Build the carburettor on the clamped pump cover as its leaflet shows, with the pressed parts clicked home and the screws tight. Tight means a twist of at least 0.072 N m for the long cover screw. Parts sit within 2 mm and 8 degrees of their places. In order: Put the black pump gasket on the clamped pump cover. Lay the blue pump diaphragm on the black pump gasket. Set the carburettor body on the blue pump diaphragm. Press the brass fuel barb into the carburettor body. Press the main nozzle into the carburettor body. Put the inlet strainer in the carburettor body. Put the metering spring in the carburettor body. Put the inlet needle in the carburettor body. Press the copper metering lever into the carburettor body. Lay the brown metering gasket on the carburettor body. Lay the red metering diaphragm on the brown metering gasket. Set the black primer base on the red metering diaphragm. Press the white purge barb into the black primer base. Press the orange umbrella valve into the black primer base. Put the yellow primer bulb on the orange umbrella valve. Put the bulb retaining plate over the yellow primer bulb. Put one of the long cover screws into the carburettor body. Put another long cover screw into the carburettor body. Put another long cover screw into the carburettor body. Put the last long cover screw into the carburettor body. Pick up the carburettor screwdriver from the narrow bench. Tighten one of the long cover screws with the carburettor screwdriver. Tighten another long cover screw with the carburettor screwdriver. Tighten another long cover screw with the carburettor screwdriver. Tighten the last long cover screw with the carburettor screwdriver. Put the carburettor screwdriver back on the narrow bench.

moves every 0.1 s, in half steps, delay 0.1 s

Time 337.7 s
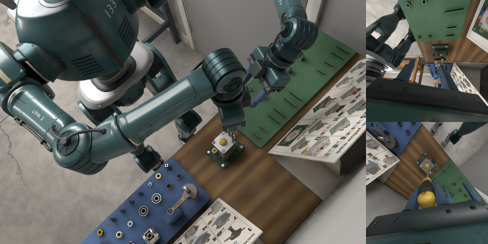C564 R499666324500600501481499598033e430624296 L509685350445581479536500407060e529650435

hold
R502496500
R502490500498496500500
R502484500498484498500
R500480500500466498500
R496482499500440500500
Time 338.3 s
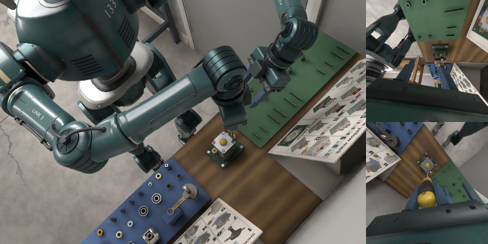C564 R499664324500600500477500597033e430622296 L509685350445581479536500407060e529650435

R491486495500416500500
R491492493500402500500
R491494491500394500500
R489498491500390502500
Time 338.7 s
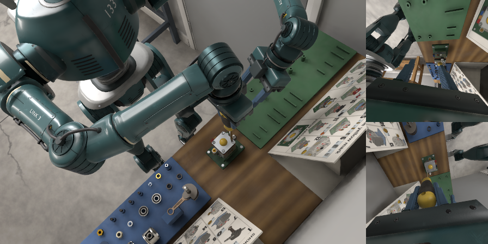C564 R498661323500600500423500563033e429622295 L509685350445581479536500407060e529650435

R487500492500390500500
R487502492500392500500
R489502491500390500500
R489500491500390502500
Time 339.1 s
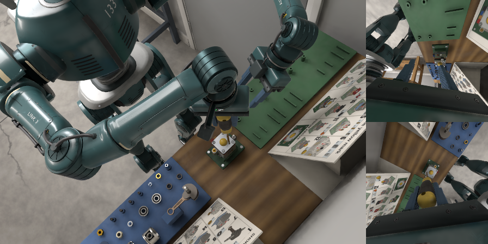C564 R495661321500600500400500499033e427622293 L509685350445581479536500407060e529650435

R487500490500390500500e486486488
R487500490500392500500e482486486
R487500492500392500500
R489504493498396500500
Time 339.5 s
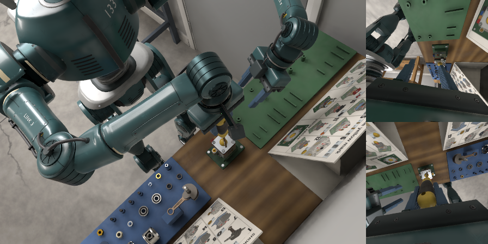C564 R493661319500600500430500428033e425621290 L509685350445581479536500407060e529650435

R491506495498404500500
R493508495500422500500
R496510497500442500500
R500508498500466500500
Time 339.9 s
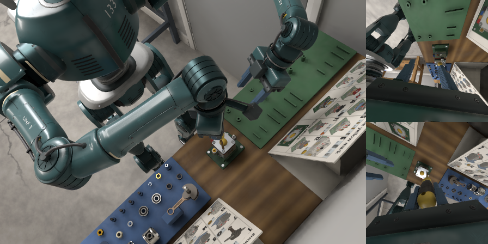C564 R491663317501600500496500400033e423623288 L509685350445581479536500407060e529650435

R502504500500484500500
R502502502
hold
hold
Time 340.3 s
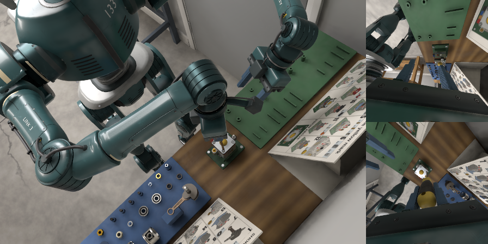C564 R491664317501600500508500400033e423623288 L509685350445581479536500407060e529650435

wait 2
R500500498
hold
R501504496
R501508496
R501508496
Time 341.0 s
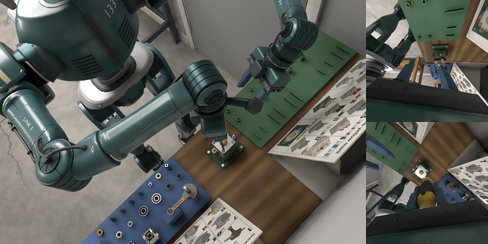C564 R491664317501600500507500400033e423624288 L509685350445581479536500407060e529650435

R500510498
hold
hold
hold
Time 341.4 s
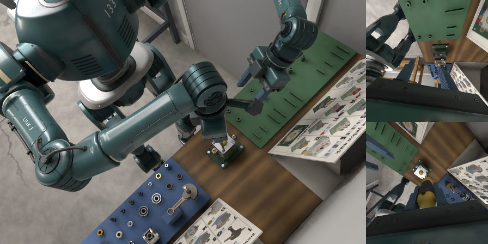C564 R491664317501600500507500400033e423624288 L509685350445581479536500407060e529650435

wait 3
R502508498
R502506500
hold
R504504500
hold
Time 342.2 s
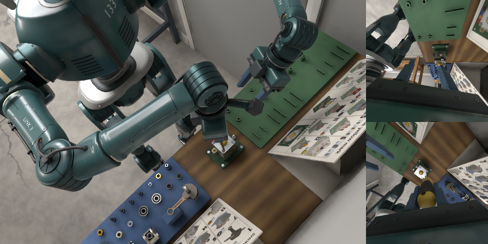C564 R491664317500600500507500400033e423624288 L509685350445581479536500407060e529650435

R502506500
hold
R500506502
R498506500
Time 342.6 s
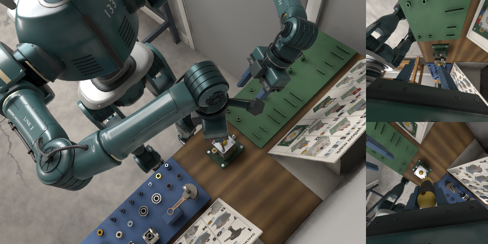C564 R491664317500600500507500400033e423623288 L509684350445581479536500407060e529650435

R496504500500500500500
R498504498
R498504496
hold
